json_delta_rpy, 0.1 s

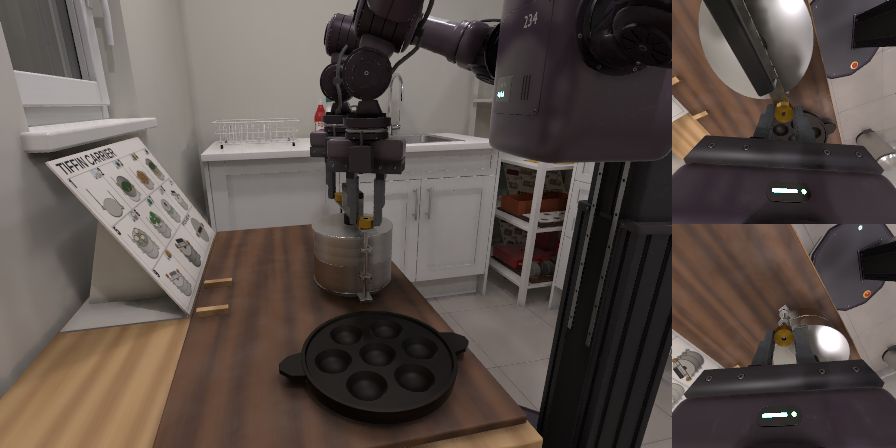R 422 -87 942, 0 0 -100, -94 34 0, 27. L 385 84 943, 0 0 -100, -96 28 0, 26. Base. Camera 428 645 1115, 1 -95 -31, -100 0 -2

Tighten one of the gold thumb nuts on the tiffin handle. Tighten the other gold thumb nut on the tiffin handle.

{"right": {"rotation": {"roll": -0.1, "pitch": 0.2, "yaw": -12.7}, "grip": 0.19}, "left": {"position": {"x": 0.3, "y": 0.3, "z": -0.3}, "rotation": {"roll": 0.0, "pitch": 0.0, "yaw": -12.7}, "grip": 0.19}}
